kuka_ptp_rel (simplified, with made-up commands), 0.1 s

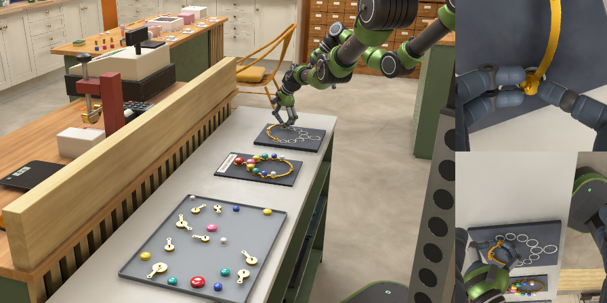R joints 9 37 69 36 -83 146, 700 -231 992, -14 22 -97, -84 -54 0, 126, tips 0 -75 146, 12 74 147, -12 74 147. L joints -26 45 34 -23 -51 -146, 688 -27 850, -11 10 -99, 99 0 -11, 11, tips 0 14 129, 12 -13 131, -12 -14 130. Torso joints 683. Base. Camera -712 1380 1608, 72 -57 -41, -62 -79 0

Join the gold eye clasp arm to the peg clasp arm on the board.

L: PTP_REL {A1 -0.01, A2 0.56, A3 -1.15, A4 -0.19, A5 0.54, A6 0.31}
L: GRIP(7.0)
